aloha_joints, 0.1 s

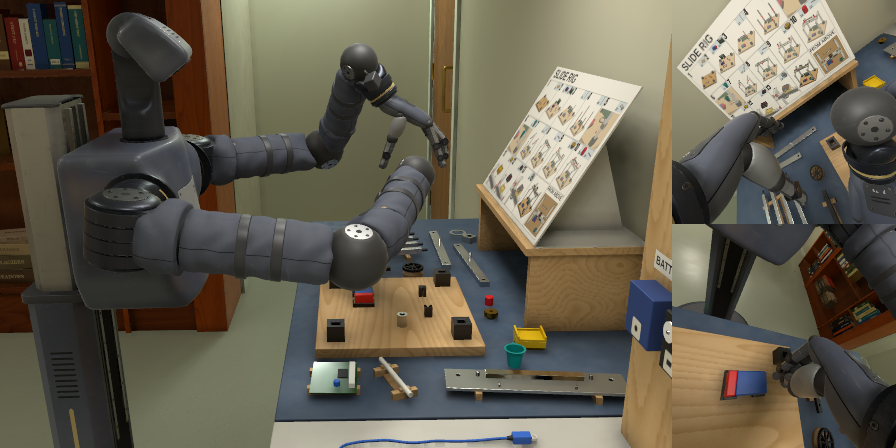R joints 81 6 -77 78 114 -92 -76, 422 83 886, 1 0 -100, -87 50 0, 0, tips 15 53 120, 24 48 124, 5 43 121, -10 43 56, -22 41 51. L joints 84 34 -44 108 60 -115 53, 532 164 1079, 0 0 -100, -100 0 0, 96, tips 15 12 123, 21 -106 124, 4 -106 125, -13 -107 122, -28 -104 102. Torso joints 579. Base. Camera 362 -1112 1362, 1 95 -30, 100 -2 -2
[1.472, 0.586, -0.775, 1.882, 1.042, -2.008, 0.926, 1.00, 0.015, 0.012, 0.123, 0.021, -0.106, 0.124, 0.004, -0.106, 0.125, -0.013, -0.107, 0.122, -0.028, -0.104, 0.102, 1.412, 0.097, -1.341, 1.358, 1.998, -1.602, -1.328, 0.00, 0.015, 0.053, 0.120, 0.024, 0.048, 0.124, 0.005, 0.043, 0.121, -0.010, 0.043, 0.056, -0.022, 0.041, 0.051, 0.579, 0.000, 0.000, 0.000]

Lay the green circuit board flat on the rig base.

[1.474, 0.585, -0.774, 1.881, 1.043, -2.009, 0.926, 1.00, 0.015, 0.012, 0.123, 0.021, -0.106, 0.124, 0.004, -0.106, 0.125, -0.013, -0.107, 0.122, -0.028, -0.104, 0.102, 1.426, 0.109, -1.326, 1.368, 2.011, -1.618, -1.317, 0.00, 0.019, 0.073, 0.108, 0.019, 0.035, 0.118, 0.004, 0.036, 0.116, -0.010, 0.042, 0.057, -0.022, 0.041, 0.051, 0.579, 0.000, 0.000, 0.000]
